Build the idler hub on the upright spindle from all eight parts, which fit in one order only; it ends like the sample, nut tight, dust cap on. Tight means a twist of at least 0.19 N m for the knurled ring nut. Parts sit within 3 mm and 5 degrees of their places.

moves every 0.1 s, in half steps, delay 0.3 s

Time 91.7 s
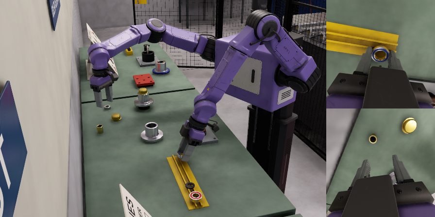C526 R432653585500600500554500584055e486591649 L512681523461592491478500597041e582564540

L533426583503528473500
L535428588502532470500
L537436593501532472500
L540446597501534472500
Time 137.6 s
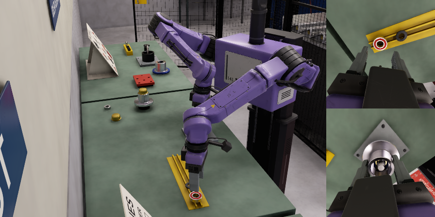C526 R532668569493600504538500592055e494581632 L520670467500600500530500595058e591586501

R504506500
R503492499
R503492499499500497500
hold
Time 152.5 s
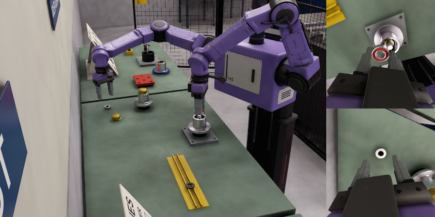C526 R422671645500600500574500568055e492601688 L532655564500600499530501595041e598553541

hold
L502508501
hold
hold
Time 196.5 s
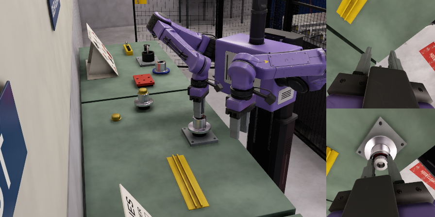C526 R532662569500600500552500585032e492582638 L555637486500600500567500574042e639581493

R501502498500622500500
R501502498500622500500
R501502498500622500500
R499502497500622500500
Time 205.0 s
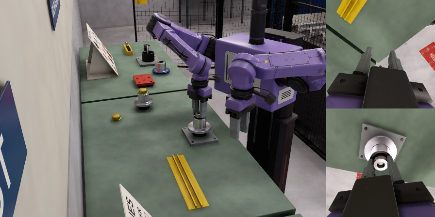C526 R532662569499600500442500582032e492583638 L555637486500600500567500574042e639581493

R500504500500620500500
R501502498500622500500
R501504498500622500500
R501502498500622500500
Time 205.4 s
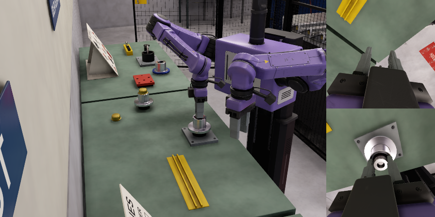C526 R532662569500600500504500600032e492584638 L555637486500600500567500574042e639581493

R501504498500620500500
R501502498500620500500
R501502498498620499500
R501504498498622499500
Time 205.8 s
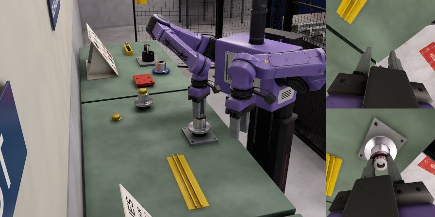C526 R532662569500600501566500575032e491584638 L555637486500600500567500574042e639581493

R501504498500622500500
R499502497500622500500
R499502497500620500500
R499502497500620500500
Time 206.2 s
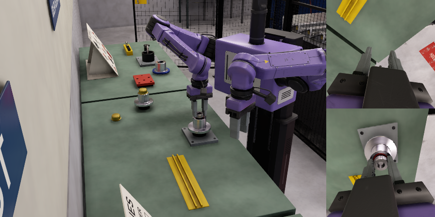C526 R532662569500600500599500517032e491585639 L555637486500600500567500574042e639581493

R499504497500622500500
R499504497500622500500
R499502497500622500500
R499502497500620500500
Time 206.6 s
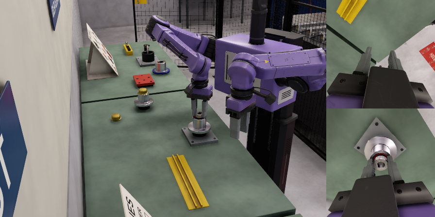C526 R532662569500600500587500451032e490585638 L555637486500600500567500574042e639581493

R498504499500620500500
R498504499500622500500
R498504499500622500500
R498502499500622500500
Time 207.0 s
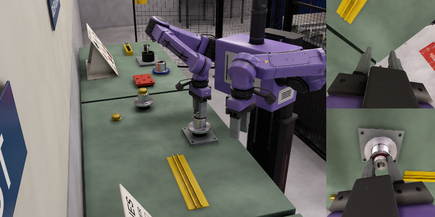C526 R532663569501600500537500407032e490586638 L555637486500600500567500574042e639581493

R498502499500618500500
R498504499500610500500
R498504499500598500500
R498502499500576500500
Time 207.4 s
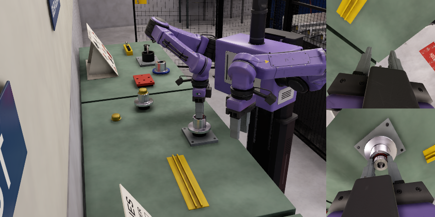C526 R532663569500600500471500404032e490587638 L555637486500600500567500574042e639581493

R498502499500552500500
R498502499500528500500
hold
hold
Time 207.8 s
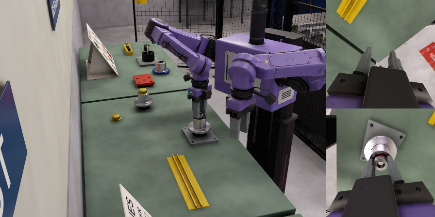C526 R532663569500600500424500435032e489588638 L555637486500600500567500574042e639581493

hold
R500500500500500500514
R500500500500500500510
R500500500
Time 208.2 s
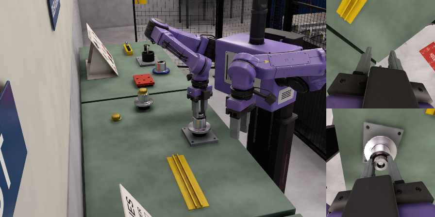C526 R532663569500600500416500445032e489588638 L555637486500600500567500574042e639581493

R500500500500494500500
R500498500500482500500
R499498502500460500500
R499498502500432500500
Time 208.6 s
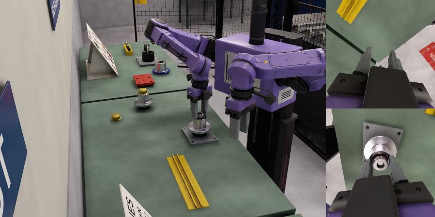C526 R532663568500600500416500445042e489588638 L555638486500600500567500574042e639581493

R500500500500406500500
R500500500499384502500
R500500500499370502500
R500500500500364500500
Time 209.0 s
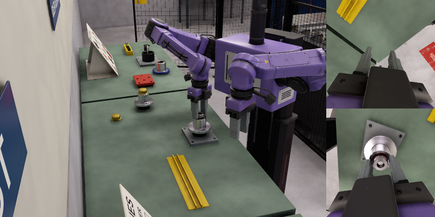C526 R532662569500600500428500431042e489588638 L555638486500600500567500574042e639581493

R500500500500362500500
R500500500500360500500
R500500500500360500500
R500500500500360500500
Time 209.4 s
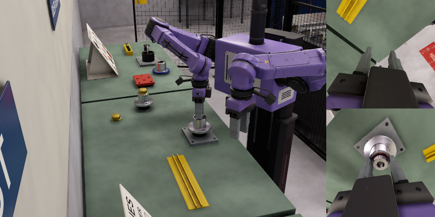C526 R532663569500600500488500401042e490587638 L555638486500600500567500574042e639581493

R500500500500360500500
R500498500500360500500
R500498500500360500500
R500500500500360500500
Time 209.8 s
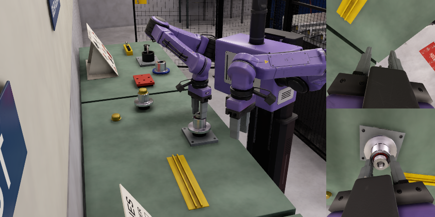C526 R532663569500600500561500421042e490586638 L555638486500600500567500574042e639581493

R500500500500360500500
R502500501500360500500
R502500501500360500500
R502500501500360500500
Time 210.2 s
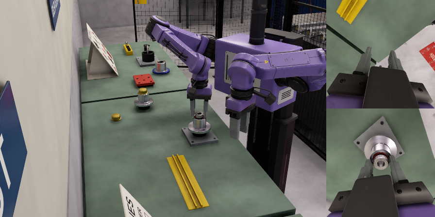C526 R532662569500600500599500488042e490585638 L555638486500600500567500574042e639581493

R500500500500360500500
R500500500500362500500
R500500500500362500500
R500500500500360500500
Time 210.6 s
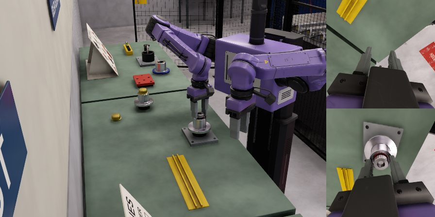C526 R532662569500600500579500562042e491585638 L555638486500600500567500574042e639581493

R499500502500360500500
R499500502500360500500
R499498502500368500500
R500498500500378500500
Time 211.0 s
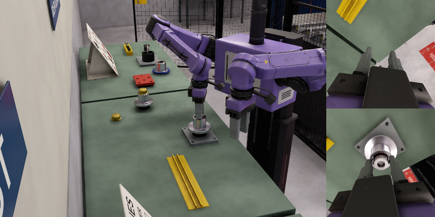C526 R532663569500600500513500599042e491584638 L555638486500600500567500574042e639581493

R500500500502400501500
R500500500502428501500
R500500500500456500500
R500500500500478500500
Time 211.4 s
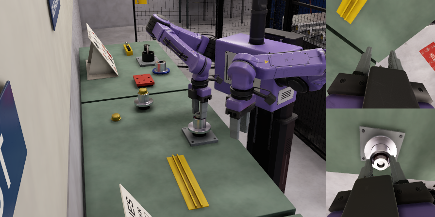C526 R532662569500600500442500581042e491584638 L555638486500600500567500574042e639581493

hold
hold
hold
hold
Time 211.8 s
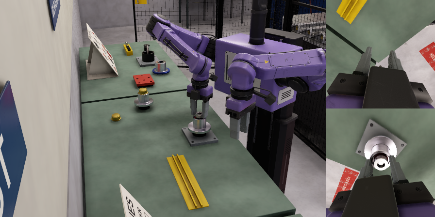C526 R532662569499600500418500558042e492584638 L555638486500600500567500574042e639581493

hold
hold
hold
R500502500
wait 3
R499500502500500500460
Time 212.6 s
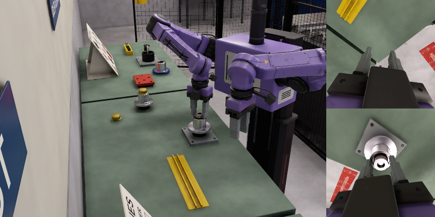C526 R532663569499600500418499557042e492584638 L555638486500600500567500574042e639581493

R499500502500500500460
R500500500500500500468
hold
hold
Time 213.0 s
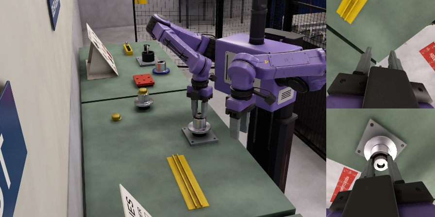C526 R532663569499600500418499557032e492584638 L555638486500600500567500574042e639581493

hold
R500500500500502500500
R500500500500510500500
R500502500500524500500
R500502500500546500500
R500504500500570500500
R500504500500592500500
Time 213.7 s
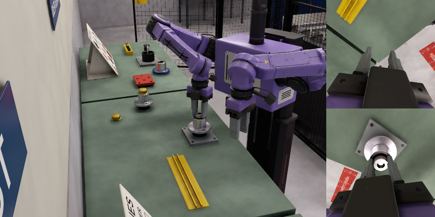C526 R532663569499600500419499558032e491584638 L555638486500600500567500574042e639581493

R500504500500608500500
R500502500500616500500
R500502500500620500500
R500502500500622500500
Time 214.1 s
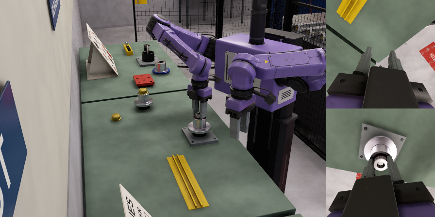C526 R532663569499600500442499581032e491584638 L555637486500600500567500574042e639581493

R500502500500622500500
R500502500500622500500
R501504498500622500500
R501502498500622500500
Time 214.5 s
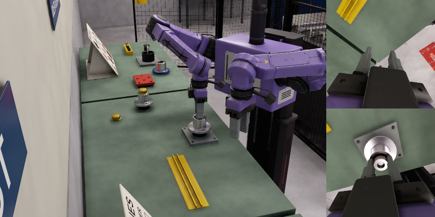C526 R532663569500600501504499600032e491585638 L555638486500600500567500574042e639581493

R501502498500622500500
R501502498500622500500
R501504498500622500500
R501502498500622500500
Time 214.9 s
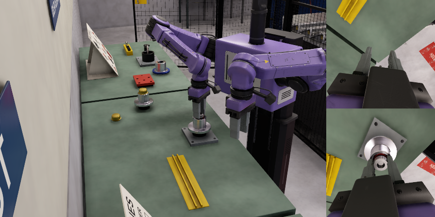C526 R532663569500600501566500575032e491585638 L555637486500600500567500574042e639581493

R501502498500622500500
R499502497500622500500
R499502497500622500500
R499504497500622500500
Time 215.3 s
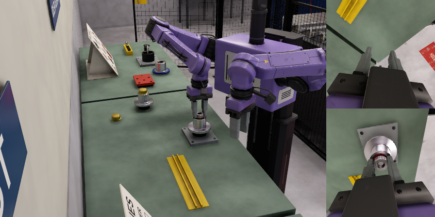C526 R532663569500600500598500517032e490586638 L555637486500600500567500574042e639581493

R499502497500622500500
R499502497500622500500
R499502497500622500500
R499504497500622500500
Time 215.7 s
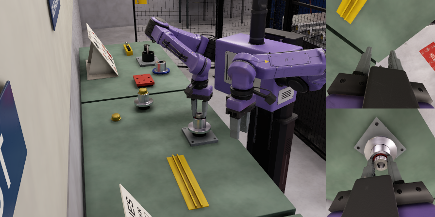C526 R532663569501600500588500452032e490587638 L555637486500600500567500574042e639581493

R498502499500622500500
R498502499500622500500
R498502499500622500500
R498504499500622500500
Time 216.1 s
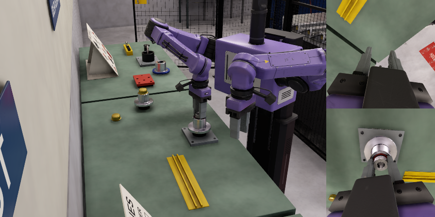C526 R532663569500600500538500407032e489588638 L555637486500600500567500574042e639581493

R498502499500620500500
R498502499500612500500
R498502499500600500500
R498504499500576500500
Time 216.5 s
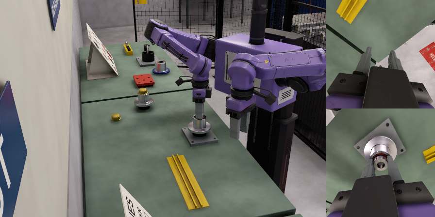C526 R532663569500600500471500404032e489589638 L555637486500600500567500574042e639581493

R498502499500552500500
R498502499500530500500
hold
hold
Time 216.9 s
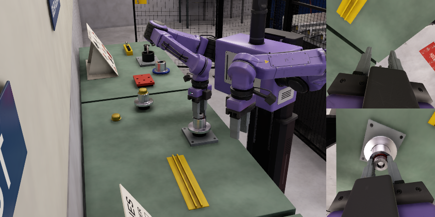C526 R532663569500600499424500435032e488591638 L555637486500600500567500574042e639581493

hold
hold
R500500500500500500514
R500500500500500500510
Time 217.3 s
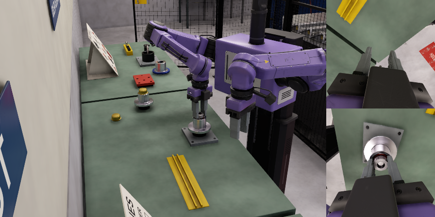C526 R532663569500600500416500445032e488591638 L555637486500600500567500574042e639581493

hold
hold
R500498500500496500500
R500498500500488500500
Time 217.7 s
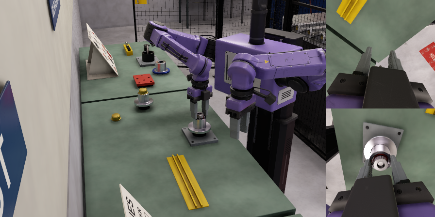C526 R532663568500600500416500446042e488591638 L555638486500600500567500574042e639581493

R499496502500472500500
R499498502500446500500
R499498502500420500500
R500500500500394500500
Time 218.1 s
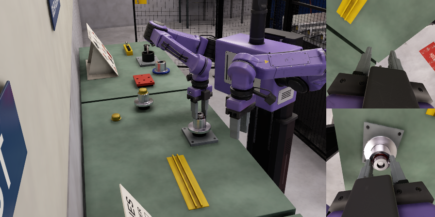C526 R532663568500600500418500443042e488591638 L555637486500600500567500574042e639581493

R500500500500376500500
R500500500500366500500
R500500500500362500500
R500500500500360500500
